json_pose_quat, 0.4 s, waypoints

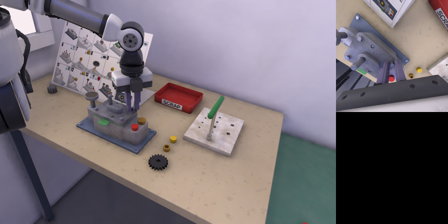R 622 20 100, 0 0 -100, 82 -58 0, 16. Base. Camera 124 -336 517, 74 34 -58, 46 -88 7
{"arm": {"position": [0.622, 0.020, 0.100], "rotation": [0.000, -0.887, -0.461, 0.001], "gripper": 0.016}, "base": [0.000, 0.000, 0.000]}

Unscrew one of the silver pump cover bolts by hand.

{"arm": {"position": [0.622, 0.019, 0.100], "rotation": [0.001, -0.999, -0.038, 0.001]}}
